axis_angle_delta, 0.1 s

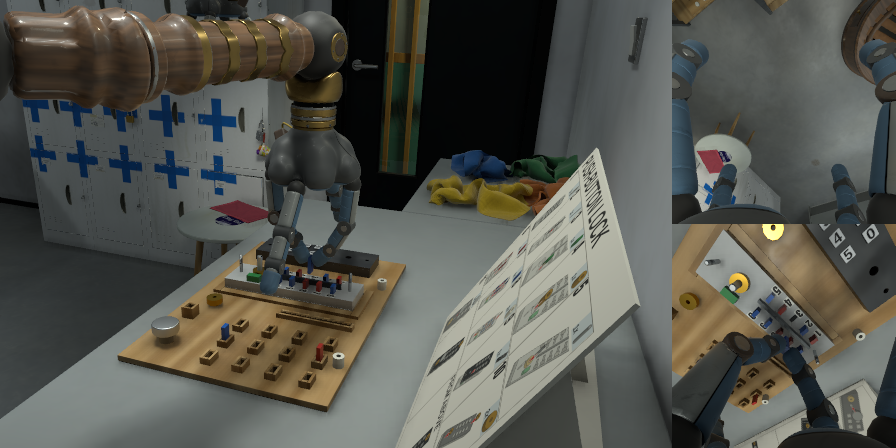R 762 -23 83, 0 0 -100, 97 -25 0, 3, tips 0 -10 179, 139 0 163, 0 12 179, -142 0 161. L 489 543 284, 0 0 -100, 0 -100 0, 195, tips 0 110 179, 110 0 179, 0 -110 179, -110 0 179. Camera 839 -767 402, -5 94 -34, 100 7 3

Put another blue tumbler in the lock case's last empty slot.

right position: 0.1 2.2 -1.2; rotation: 0.50 -0.85 0.17 0.4; gripper: 0.0; thumb: 0.0 0.1 0.0; index: 0.0 0.0 0.0; middle: 0.0 -0.3 -0.2; ring: 0.0 0.0 0.0
left position: 0.0 0.0 -0.1
